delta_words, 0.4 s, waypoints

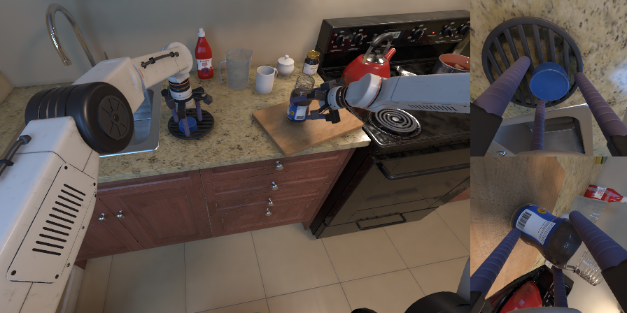R 248 492 675, -47 60 65, -88 -40 -26, 93. L -177 560 643, 0 100 2, 10 2 -99, 86. Camera 596, 0 76 65, 100 0 0

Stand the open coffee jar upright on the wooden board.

R down 4 tipaway 0 close 9 L up 35 near 5 tipaway 0
